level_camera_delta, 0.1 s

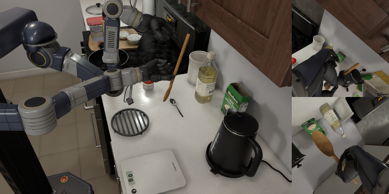R 117 524 752, 92 -19 -35, 38 19 90, 1, tips 19 34 106, 19 55 108, 6 45 63, -10 43 56, -22 42 51. L 98 400 798, 67 43 -61, -57 -23 -79, 22, tips 17 -22 107, 17 -73 108, 6 -44 74, -10 -40 66, -21 -39 60. Camera 834, 0 64 76, 100 0 0

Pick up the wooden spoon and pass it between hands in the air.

R500500500500500500499t500504498i501495497m500500500r500500500l500500500 L505502496500500500501t500500500i500500500m500500499r500500499l500500500
